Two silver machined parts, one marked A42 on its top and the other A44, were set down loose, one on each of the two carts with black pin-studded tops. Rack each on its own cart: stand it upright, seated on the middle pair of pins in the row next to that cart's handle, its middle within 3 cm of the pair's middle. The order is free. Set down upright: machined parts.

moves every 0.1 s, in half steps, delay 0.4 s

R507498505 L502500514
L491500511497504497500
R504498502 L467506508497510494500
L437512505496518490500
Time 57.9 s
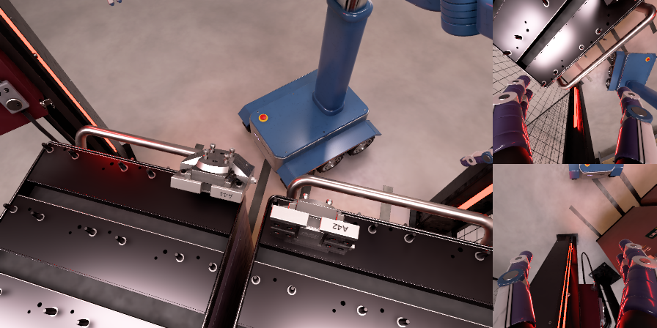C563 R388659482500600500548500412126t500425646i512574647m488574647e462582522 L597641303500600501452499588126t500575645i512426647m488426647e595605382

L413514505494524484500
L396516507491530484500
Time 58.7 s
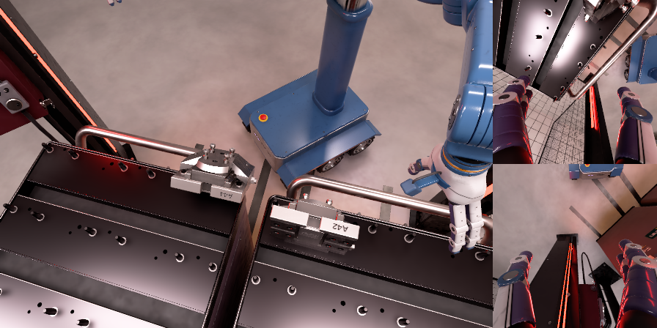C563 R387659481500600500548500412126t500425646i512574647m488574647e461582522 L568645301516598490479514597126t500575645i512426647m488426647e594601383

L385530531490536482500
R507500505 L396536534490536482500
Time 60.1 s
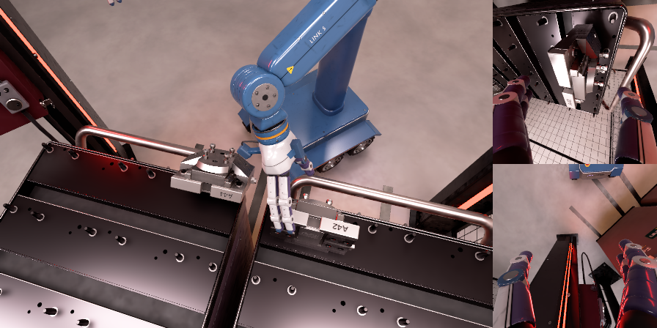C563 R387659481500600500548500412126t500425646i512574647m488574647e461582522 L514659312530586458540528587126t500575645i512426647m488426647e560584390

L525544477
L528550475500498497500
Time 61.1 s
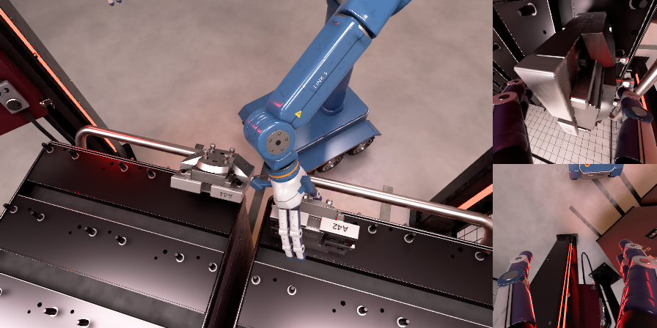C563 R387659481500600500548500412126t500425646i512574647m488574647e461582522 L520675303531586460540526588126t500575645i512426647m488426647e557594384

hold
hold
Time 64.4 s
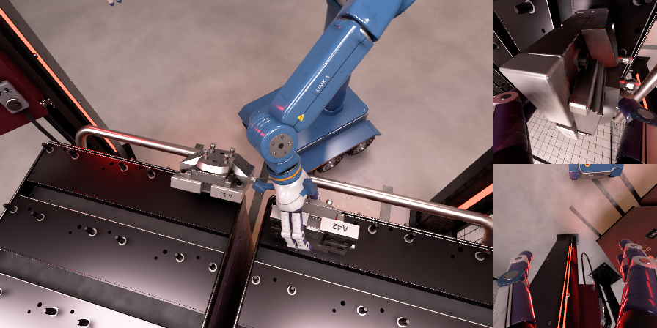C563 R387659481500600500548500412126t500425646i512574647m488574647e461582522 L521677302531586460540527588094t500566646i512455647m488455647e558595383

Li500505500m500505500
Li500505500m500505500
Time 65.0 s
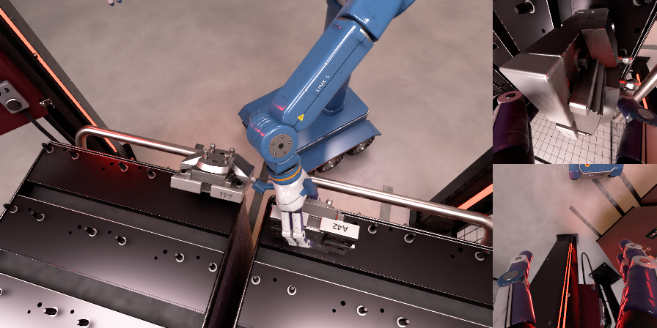C563 R387659481500600500548500412126t500425646i512574647m488574647e461582522 L521677302531586460540527588086t500566646i512463647m488463647e558595383

Li500505500m500505500
Li500506500m500506500
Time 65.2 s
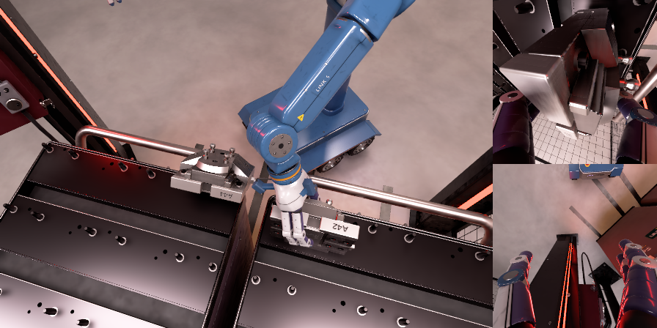C563 R387659481500600500548500412126t500425646i512574647m488574647e461582522 L521677302531586460540527588083t500566646i512466647m488466647e558595383

Li500506500m500506500
Li500505500m500505500
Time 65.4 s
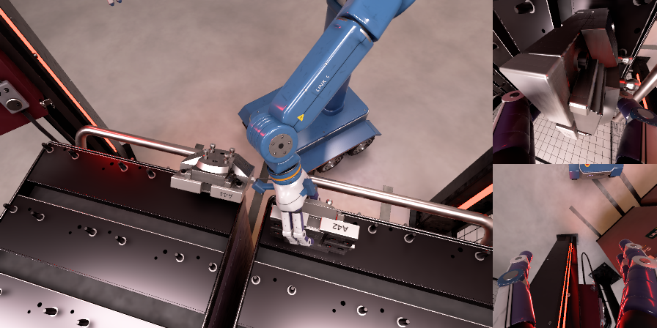C563 R387659481500600500548500412126t500425646i512574647m488574647e461582522 L521677302531586460540527588080t500566646i512469647m488469647e558595383

Li500506500m500506500
Li500506500m500506500
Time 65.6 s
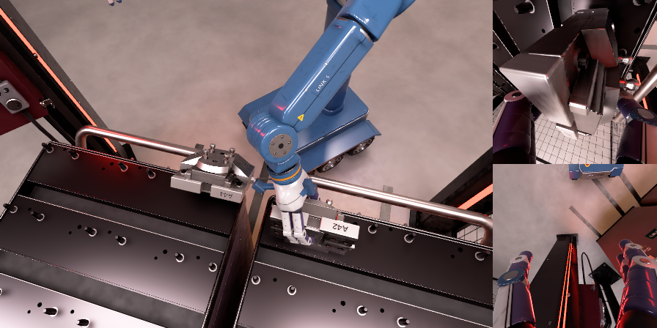C563 R387659481500600500548500412126t500425646i512574647m488574647e461582522 L521677302531586460540527588077t500566646i512472647m488472647e558595383

Li500502500m500506500
Lt500485501i500503499m500503499
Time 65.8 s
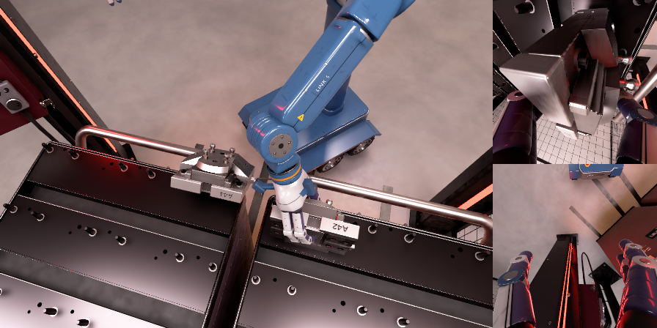C563 R387659481500600500548500412126t500425646i512574647m488574647e461582522 L521677302531586460540527588074t500566646i512475647m488475647e558595383

Lt500475500i500509496m500509496
Lt500467499i500517493m500516493
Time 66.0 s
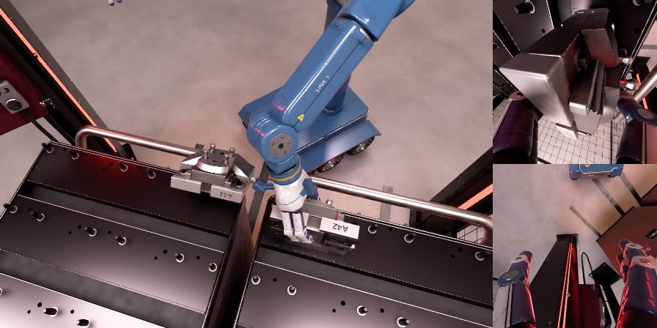C563 R387659481500600500548500412126t500425646i512574647m488574647e461582522 L521677302531586459540527588071t500566646i512478647m488478647e558595383

Lt500464498i500523491m500523491
Lm500523491
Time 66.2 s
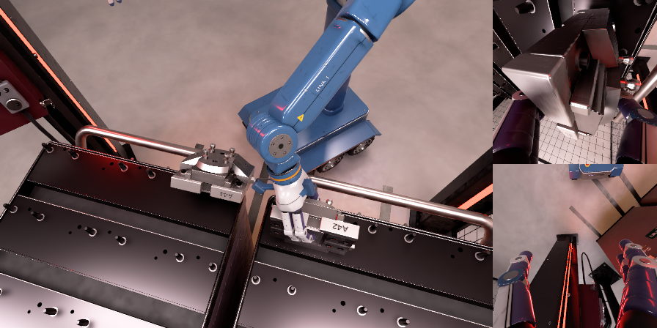C563 R387659481500600500548500412126t500425646i512574647m488574647e461582522 L520677302531586459540527588069t500566646i512479647m488480647e558595383

hold
hold
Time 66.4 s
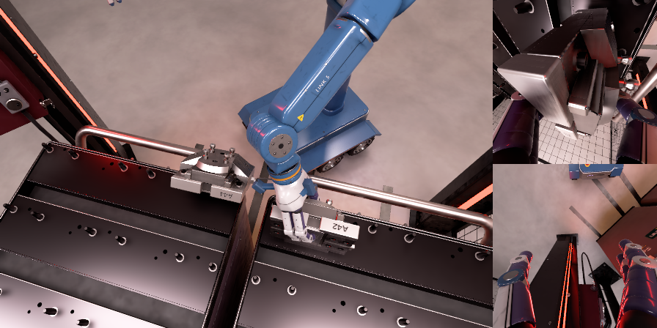C563 R387659481500600500548500412126t500425646i512574647m488574647e461582522 L521677302531586460540527588065t500561645i512478647m488479647e558595383

Lt500472500i500521492m500519495
Lt500458502i500517497m500517496
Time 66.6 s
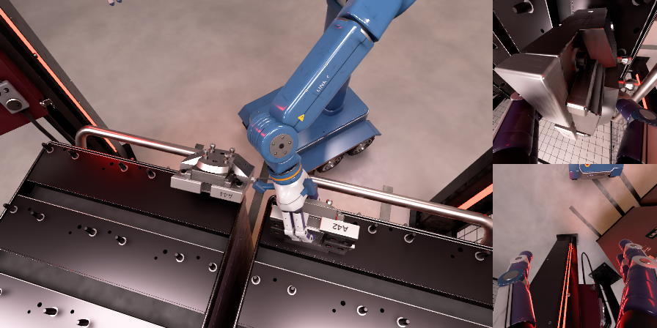C563 R387659481500600500548500412126t500425646i512574647m488574647e461582522 L521677302531586460540526588064t500560645i512479647m488479647e558595383

Lt500438502i500519502m500519502
Lt500418496i500514507m500514506
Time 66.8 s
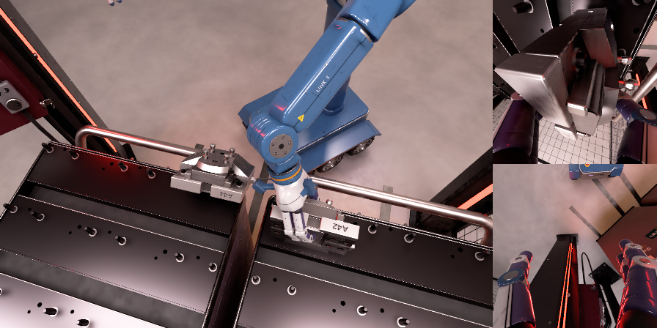C563 R387659481500600500548500412126t500425646i512574647m488574647e461582522 L521677302531586460540526588064t500560645i512479647m488479647e558595383

Lt500407485i500509506m500509506
Lt500406479i500515502m500516501
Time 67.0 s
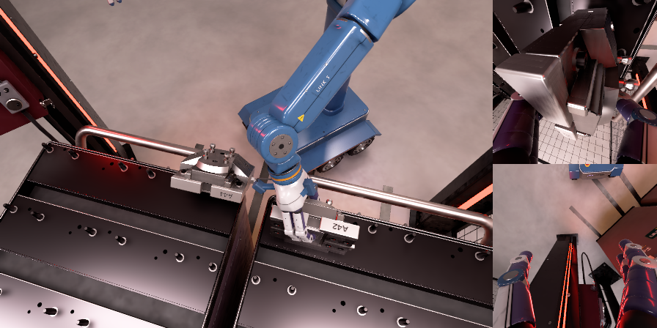C563 R387659481500600500548500412126t500425646i512574647m488574647e461582522 L521677302531586460540526588064t500560645i512479647m488479647e558595383

Lt500400475i500518500m500521498
Lt500405480i500523499m500522498
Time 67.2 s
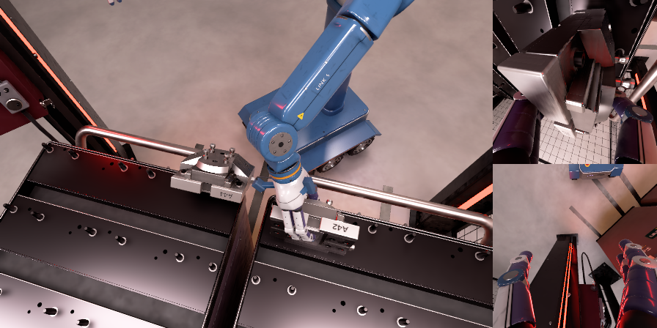C563 R387659482500600500548500412126t500425646i512574647m488574647e461582522 L521676303532586460540526588064t500557650i512475651m488476652e558594383

Lt500416487i500552487m500551485
Lt500427490i500589430m500584426
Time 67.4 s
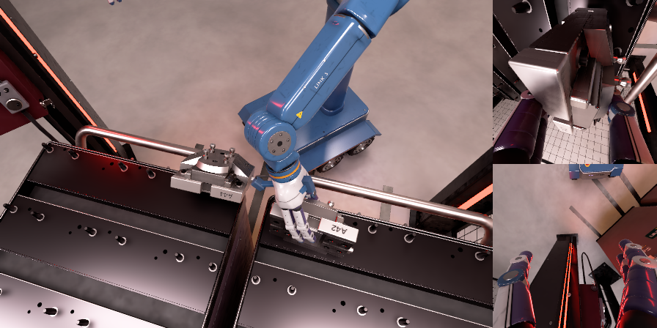C563 R387659482500600500548500412126t500425646i512574647m488574647e461582522 L521676304533586462540524589071t500558653i512467656m488471656e557595384

Lt500440492i500567377m500562375
Lt500434485i500530368m500530365
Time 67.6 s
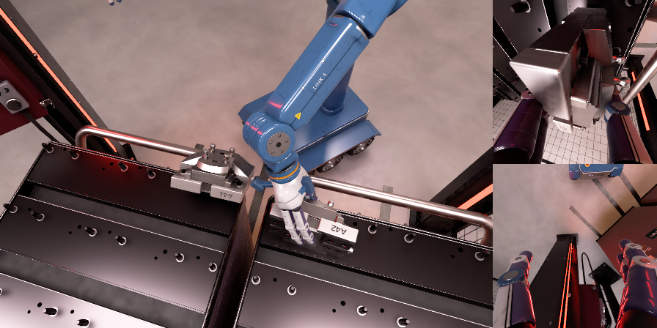C563 R387659482500600500548500412126t500425646i512574647m488574647e461582522 L521676304534587463539523589074t500557653i512463657m488469657e556595384

Lt500433486m500529367
L514506509i500519371m500521367
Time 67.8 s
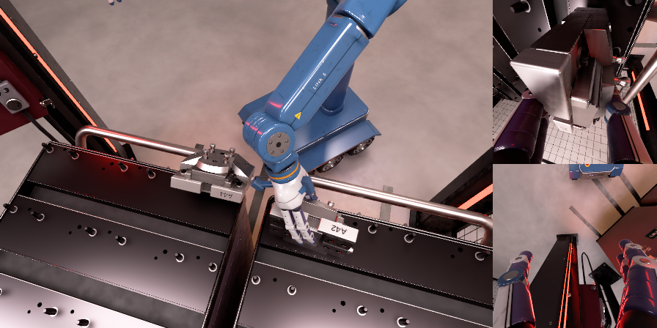C563 R387659482500600500548500412126t500425646i512574647m488574647e461582522 L521675304534587463539523589068t500559653i512474656m488475656e556595384

Lt500426487i500507373m500506369
Lt500415483i500500372m500497370
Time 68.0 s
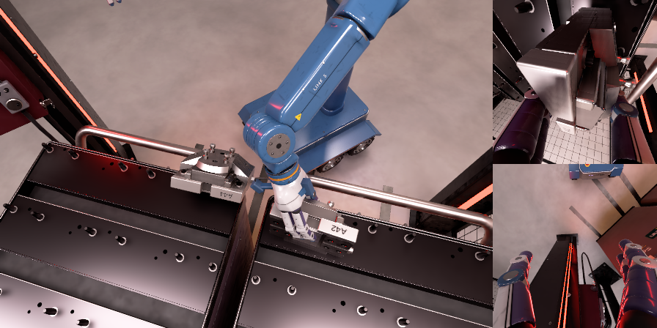C563 R387659481500600500548500412126t500425646i512574647m488574647e461582522 L520676302532586461540525588063t500563651i512483653m488482654e556595384

Lt500407482
Lt500402482i500494377
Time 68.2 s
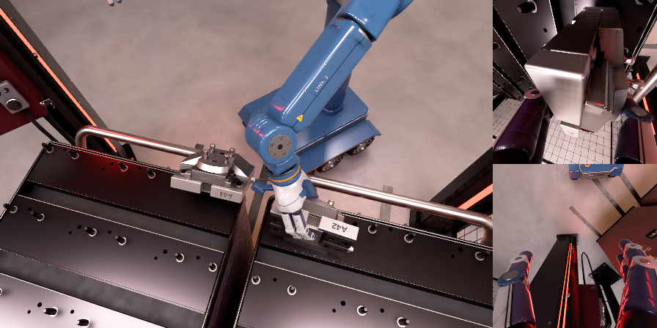C563 R387659481500600500548500412126t500425646i512574647m488574647e461582522 L520676301532586460540526588062t500567648i512489650m488488651e557595384

Lt500400485m500488378
L511486515t500400484i500491381
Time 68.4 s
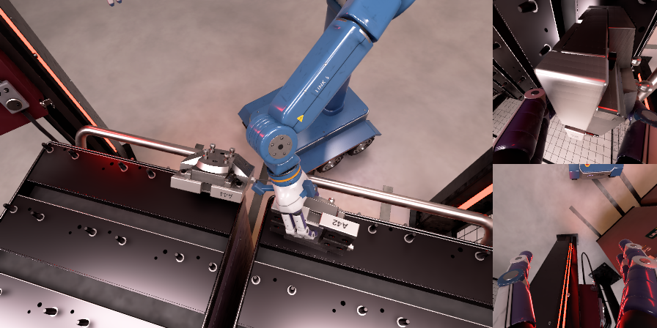C563 R387659481500600500548500412126t500425646i512574647m488574647e461582522 L520676301531586459540528587062t500574643i512495645m488494647e557595384

L511466512504498499500t500402486
L508446509t500399483m500489380
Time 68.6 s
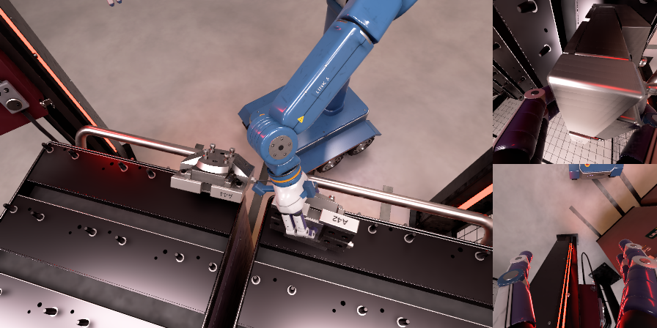C563 R387659481500600500548500412126t500425646i512574647m488574647e461582522 L520677301531585458541528587062t500579638i512501640m488500641e558595383

L508422509504496496500t500402486
L515406514504496496500t500400486
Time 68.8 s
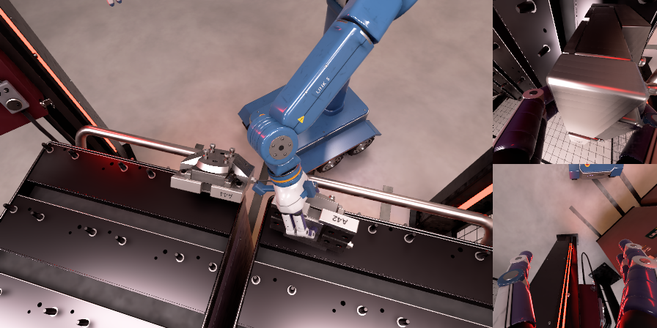C563 R387659481500600500548500412126t500425646i512574647m488574647e461582522 L521677301531586459541528587062t500578638i512500639m488499640e558595383

L527406516506496495500t500402488
L550422511509496495500t500403489
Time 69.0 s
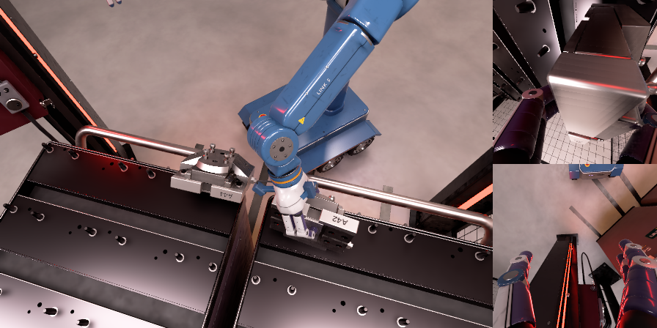C563 R387659480500600501548500412126t500425646i512574647m488574647e461582522 L521677301531586460540526588062t500578638i512499638m488499640e558595383

L575448506510496493500t500402488
L595470504510496493500t500401487
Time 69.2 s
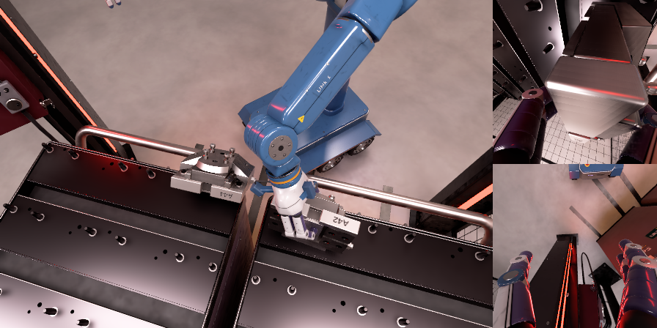C563 R387659480500600501548501412126t500425646i512574647m488574647e461582522 L520672299532586461540526588062t500578638i512499638m488499640e558593384

L603478504510496493500t500403490
L604474509510494493500t500402489
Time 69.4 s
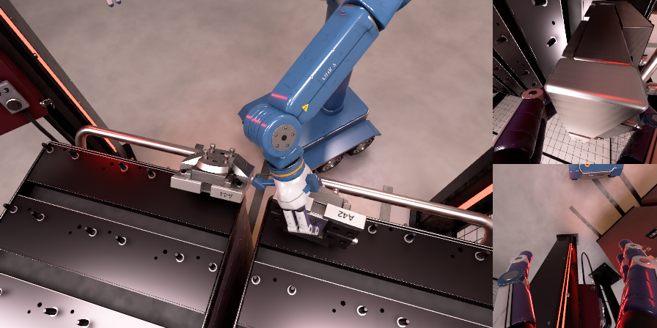C563 R387659481500600500548500412126t500425646i512574647m488574647e462582522 L522664300532587462539525589062t500578638i512500638m488499640e558592385

L603472513509494492500t500403491
L601470514509494492500t500403490
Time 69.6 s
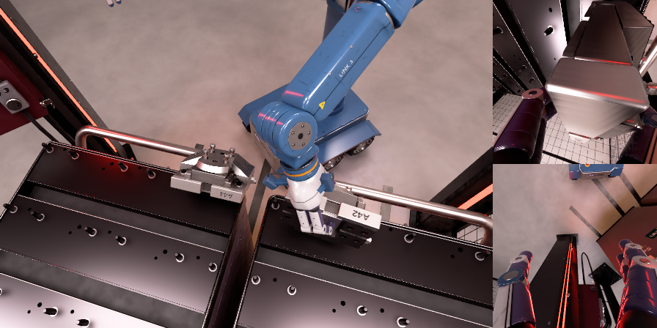C563 R387659481500600500548500412126t500425646i512574647m488574647e461582522 L527662299533587463539523589062t500578638i512500638m488499640e563591385

L601472514510494493500t500404493
L598476514510496493500t500403492
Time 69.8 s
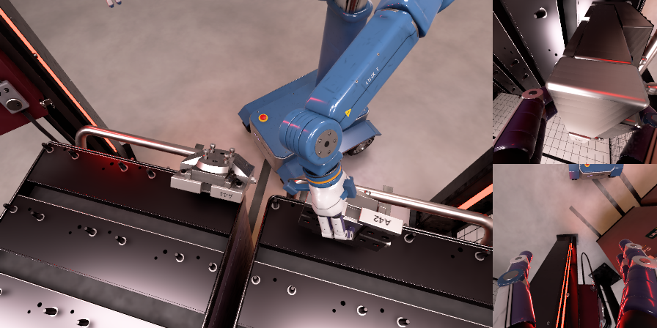C563 R387659480500600501548500412126t500425646i512574647m488574647e461582522 L536663297534588466539520590062t500578638i512500638m488499640e571593383

L591482515509496492500t500405494
L578482518507496493500t500404493
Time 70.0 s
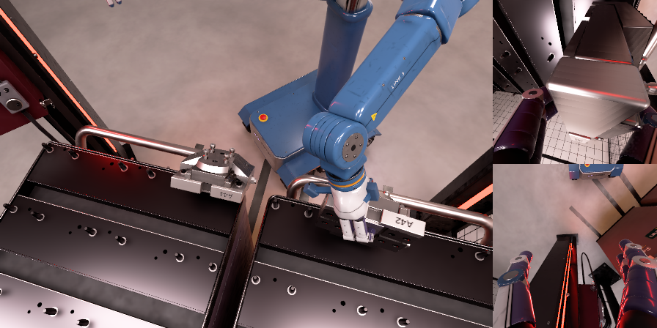C563 R387659480500600501548500412126t500425646i512574647m488574647e461582522 L545663296535588467539518590062t500578638i512500638m488499640e578596382

L563476519t500405494
L548470521t500404493
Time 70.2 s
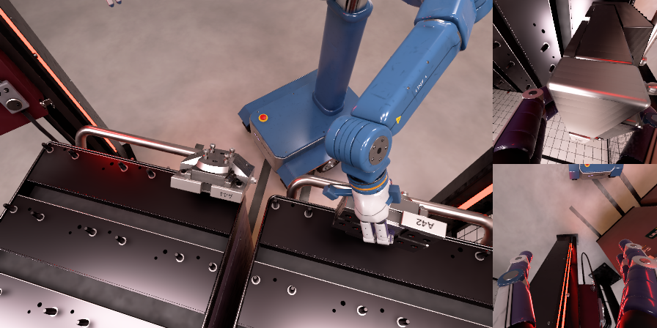C563 R387659480500600501548500412126t500425646i512574647m488574647e461582522 L556663295536588469538516591062t500579638i512500638m488499639e585599381

L534464523t500405494
Lt500404493
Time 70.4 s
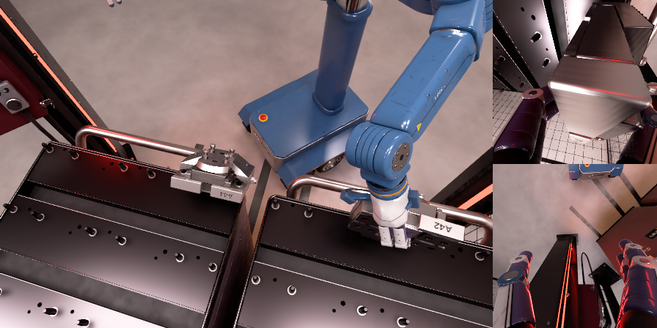C563 R388659480500600501548500412126t500425646i512574647m488574647e461582522 L563665294537588471538514592062t500579638i512500638m488499639e591604381

L521458524t500405494
Lt500404493
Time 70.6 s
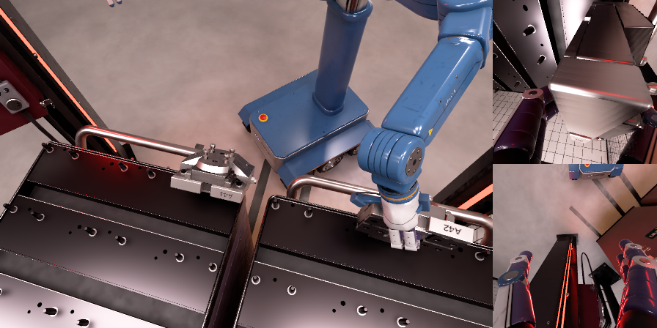C563 R388659480500600501548500412126t500425646i512574647m488574647e461582522 L567667293537589472537513592062t500579638i512500638m488499639e594608380

Lt500405494
Lt500404493
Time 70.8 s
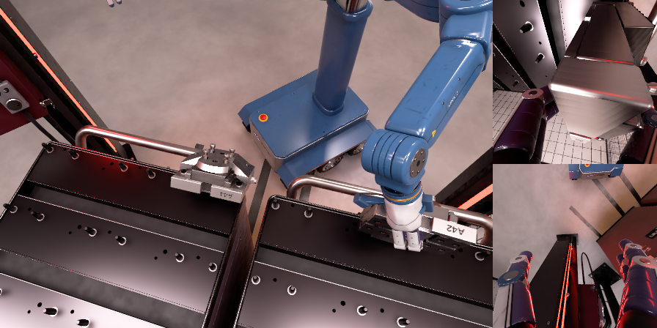C563 R387659480500600501548500412126t500425646i512574647m488574647e461582522 L568667293537589472537513592062t500579638i512500638m488499639e596609380

Lt500405494
L523466525502496496500t500404493
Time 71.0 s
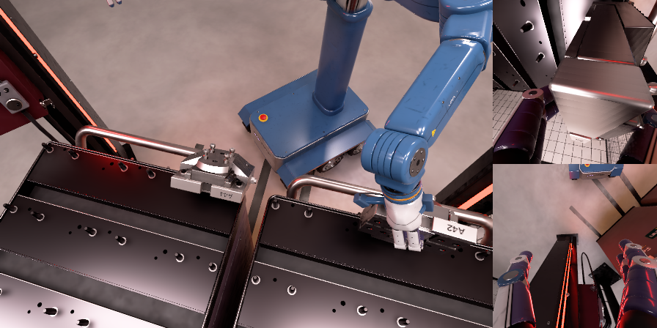C563 R387659480500600501548500412126t500425646i512574647m488574647e461582522 L568667293537588472537513592062t500579638i512500637m488500639e596609380

L521470527500494494500t500405494
L521472527500496494500t500404493
L523474525t500405494
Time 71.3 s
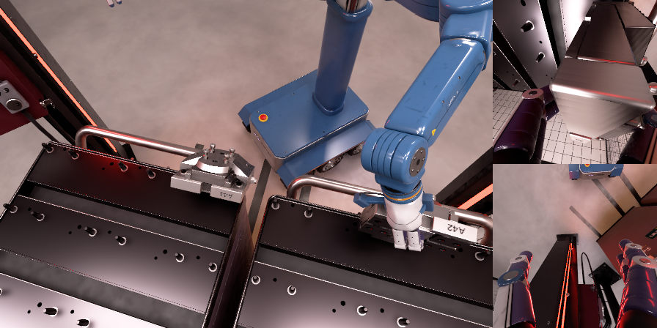C563 R387659480500600501548500412126t500425646i512574647m488574647e461582522 L568667293537588472537514592062t500579638i512500637m488500639e596609380

L523476525502498496500t500404494
L524476524
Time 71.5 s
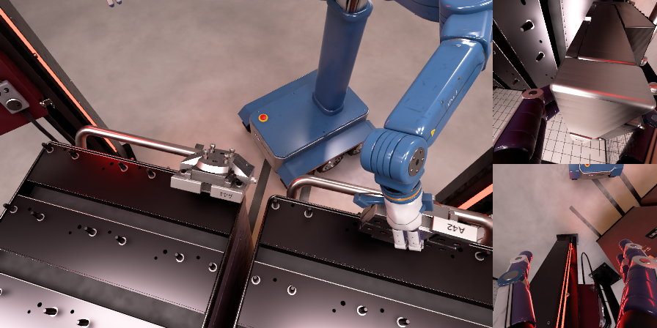C563 R387659480500600501548500412126t500425646i512574647m488574647e461582522 L568667293538588472536514592062t500579638i512501637m488500639e596609380

L524474524t500404494
L524472524503500495500t500403495
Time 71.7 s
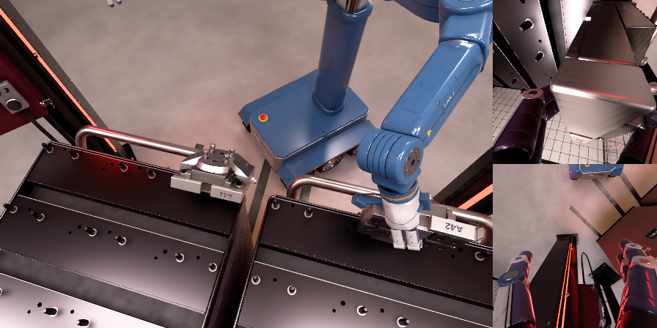C563 R387659480500600501548500412126t500425646i512574647m488574647e461582522 L568668294539587471535515593061t500579638i512501637m488500638e596610380

L523472523
L524472521
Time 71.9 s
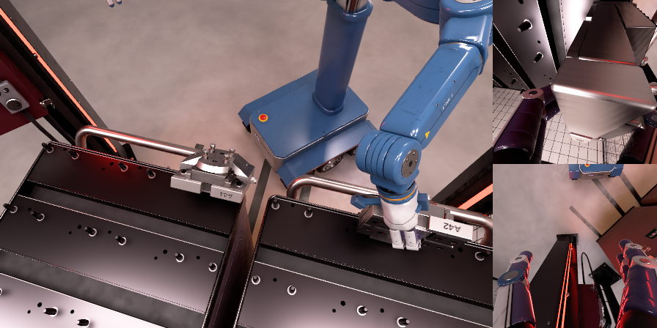C563 R387659480500600501548500412126t500425646i512574647m488574647e461582522 L568669294539588471534515593062t500579638i512501637m488500638e596611380

L526472523
L527472521
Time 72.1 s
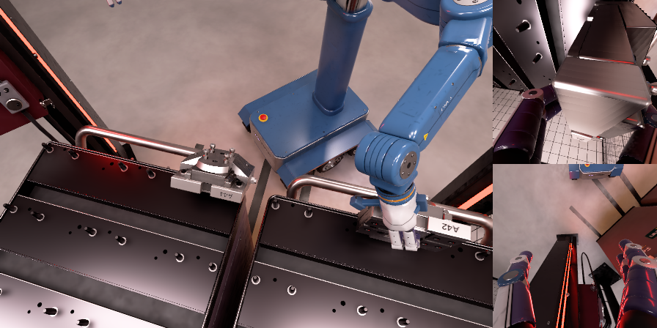C563 R387659480500600501548500412126t500425646i512574647m488574647e461582522 L568671294539587471534515593062t500581637i512502635m488501636e597612380

L527472521
L527470521t500402495
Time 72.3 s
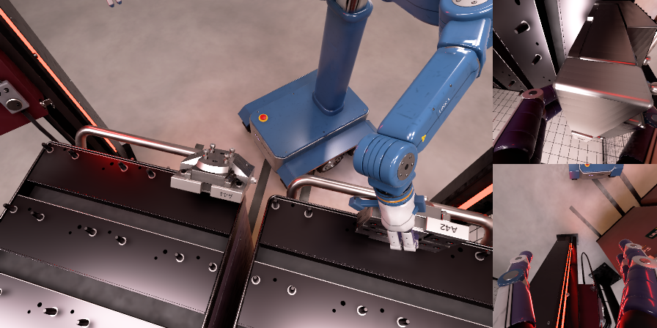C563 R387659480500600501548500412126t500425646i512574647m488574647e461582522 L568672294539587471534515593062t500581637i512502635m488502636e597612380

L526470523t500404496
L526470523t500402495
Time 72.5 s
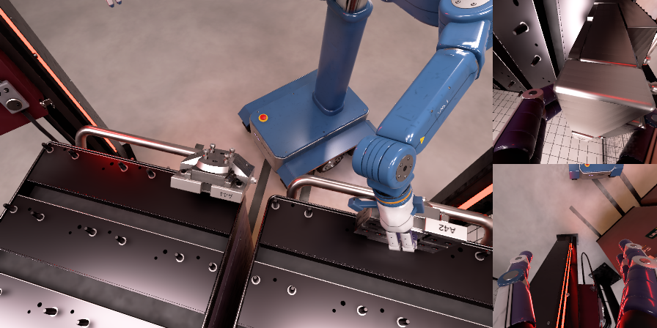C563 R387659480500600501548500412126t500425646i512574647m488574647e461582522 L568674294539587471534515593062t500581637i512502634m488502636e597612380

L527472521
L527470521t500401494
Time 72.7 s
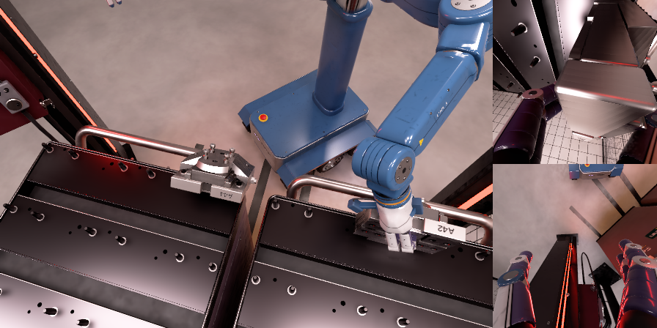C563 R387659480500600501548500412126t500425646i512574647m488574647e461582522 L568675294539587471534515593062t500581637i512502634m488502636e597613380

L526470523
L526470523t500401494
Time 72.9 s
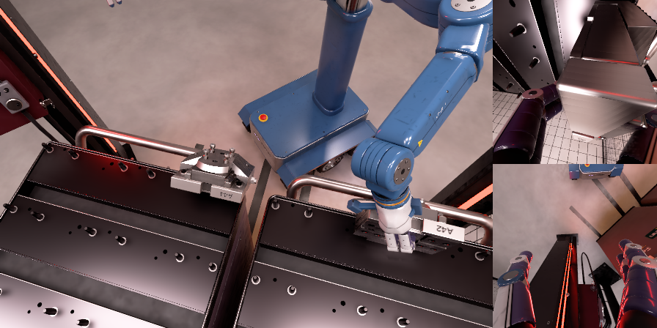C563 R387659480500600501548500412126t500425646i512574647m488574647e461582522 L568676294539587471534515593062t500581636i512502634m488502635e597613379

L527474521t500399491
L526478520t500403494
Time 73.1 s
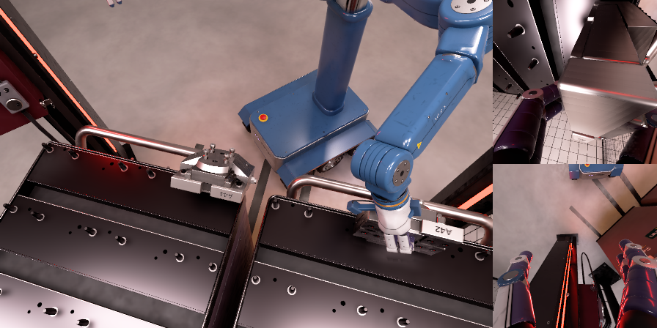C563 R388659480500600501548501412126t500425646i512574647m488574647e461582522 L568678294539588471534515593062t500581636i512503634m488502635e597614379

L526480520t500401492
Lt500400491
